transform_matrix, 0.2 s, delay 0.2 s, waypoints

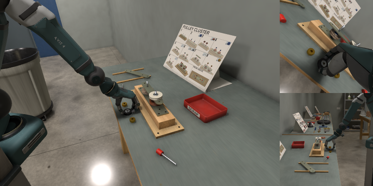R 317 -379 16, 0 0 -100, 53 -85 0, 33, tips 15 21 124, 21 69 126, 4 68 125. Base. Camera -323 -593 505, 84 20 -51, 19 -98 -7
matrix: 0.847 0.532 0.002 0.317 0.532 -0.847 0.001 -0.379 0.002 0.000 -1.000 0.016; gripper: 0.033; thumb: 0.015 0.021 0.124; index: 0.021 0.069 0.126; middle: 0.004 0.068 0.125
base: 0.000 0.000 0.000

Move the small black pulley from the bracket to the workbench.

matrix: 0.847 0.532 0.002 0.318 0.532 -0.847 0.001 -0.379 0.002 0.001 -1.000 0.017; gripper: 0.042; thumb: 0.015 0.015 0.125; index: 0.021 0.075 0.126; middle: 0.004 0.073 0.125
base: 0.000 0.000 0.001
